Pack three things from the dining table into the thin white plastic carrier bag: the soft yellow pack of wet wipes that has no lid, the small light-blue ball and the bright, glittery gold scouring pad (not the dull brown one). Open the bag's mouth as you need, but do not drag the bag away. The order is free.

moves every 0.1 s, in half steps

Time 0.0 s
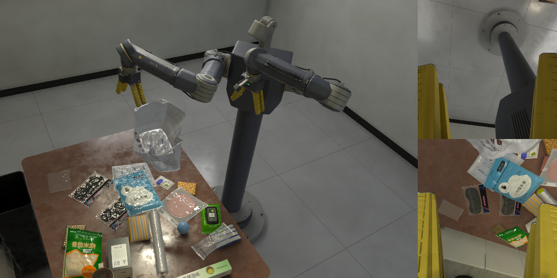C541 R435746596500600500575500434110e515709574 L566736586500600500424500565110e643691550

hold
hold
R499500503503500501500
R496502508
R494504512506500501500
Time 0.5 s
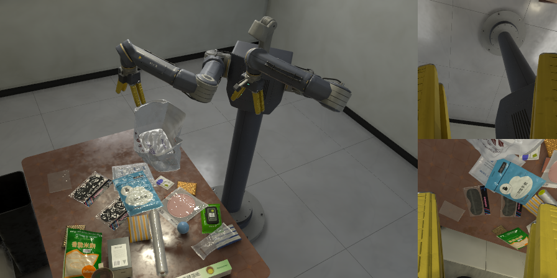C541 R434746597500600502575501434110e515709574 L566736586500600500424500565110e643691550

R491504518511500502500
R489504522514498503500
R488504528515498504500
R486504532518500505500
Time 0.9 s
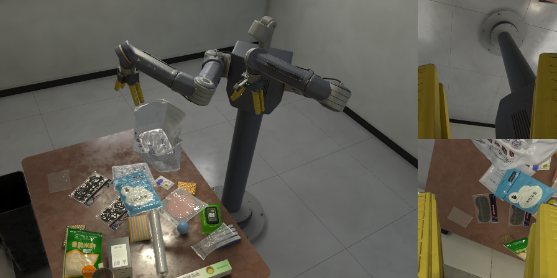C541 R432747602497599512576510436110e513713573 L566736586500600500424500565110e643691550

R485502535522500504500
R484500540525498505500
R483498546528498505500
R480496548531498506500e481548496
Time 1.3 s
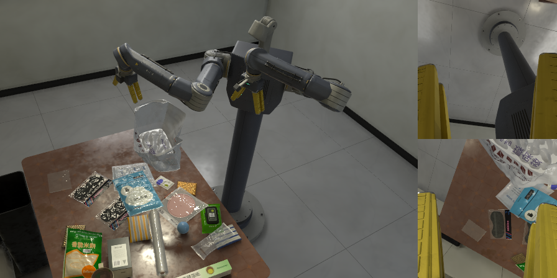C541 R428747612493595531576525440110e510719572 L566736586500600500424500565110e643691550

R479492551535498505500e478556496
R480486552537498504500e479554498
R481480554539498504500
R481474554542498505500
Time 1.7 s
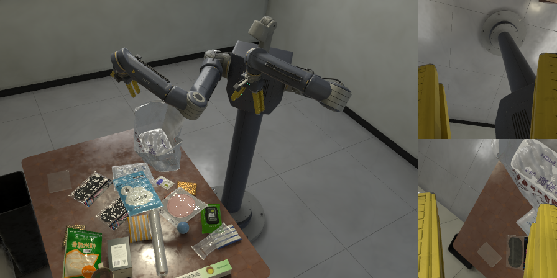C541 R423743623490582556576543451110e506731572 L566736586500600500424500565110e643691550

R482468551545498505500
R484460547548498506500e479572505
R486454543551498504500e477576509
R489446537554498501500e476576511
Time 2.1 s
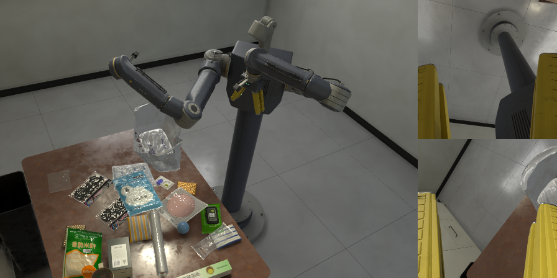C541 R420735632486560579575558468110e501745573 L566736586500600500424500565110e643691550

R492438527557500502500e477578516
R494434516560500502500e476582519
R498430504562500501500e477586523
R503426491563502500500e478586528
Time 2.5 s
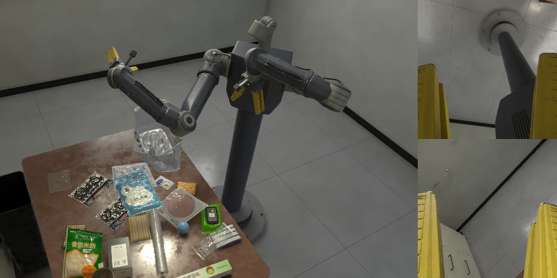C541 R419719636486516598574567500110e496761577 L566736586500600500424500565110e643691550

R508424473568502499500e478588532
R510428454570504500500e477590538
R514432439570506500500e475590544
R519438426572510499500e470588552
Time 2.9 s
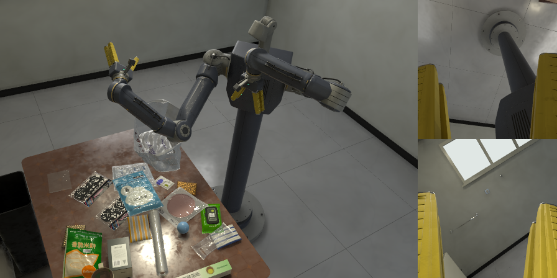C541 R422703625489465593575559531110e491780584 L566736586500600500424500565110e643691550

R528446417574518498500e466588560
R532454412573526496500e457586571
R539464412573536496500e446580584
R546474412570548500500e435574596
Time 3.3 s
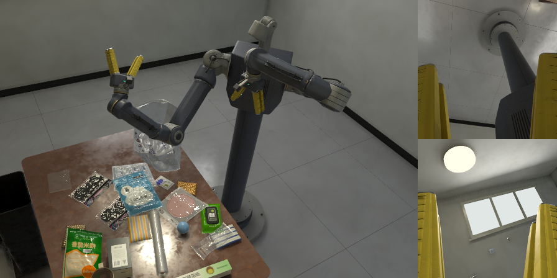C541 R430694606505422563584537539110e482797598 L566736586500600500424500565110e643691550

R551488412567558505500e426564607
R552504413560564512500e422552612
R559518413554566521500e423538614
R577530408550564534500e425522610
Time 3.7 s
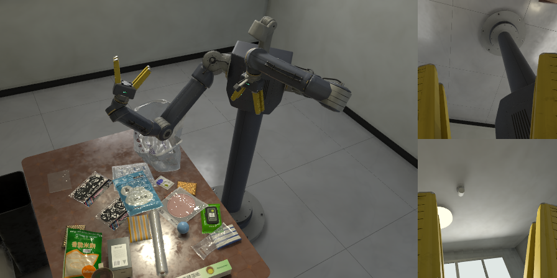C541 R443696586534407516593536511110e467808621 L566736586500600500424500565110e643691550

R593540409545552547500e438508589
R591544418541534549500e457498557
R585546427539520546500e471494535
R574548432538514542500e477490523
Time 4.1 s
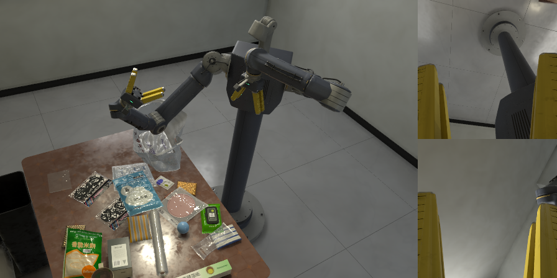C541 R460704570560422483580560504110e458810633 L566736586500600500424500565110e643691550

R564552434540514540500e478490518
R555560433539516539500e480488516
R552566428538516537500e482488510
R563574415539512536500e489484495
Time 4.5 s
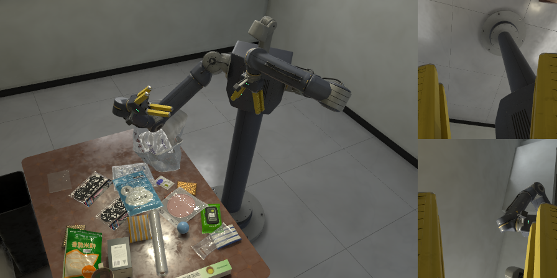C541 R473717555575449458561577516110e455808636 L566736586500600500424500565110e643691550

R592580398540504533500e500480468
R618578392536492531500e513474445
R632572399530486530500e519470433
R635568414528484530500e521466432
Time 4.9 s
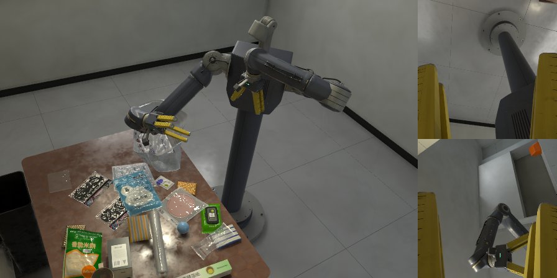C541 R501736530586483453539583541110e458803625 L566736586500600500424500565110e643691550

R635570428526482531500e522464434
R632572438524484532500e523462435
R626574447521486534500e526460439
R617574455521488537500e525456441
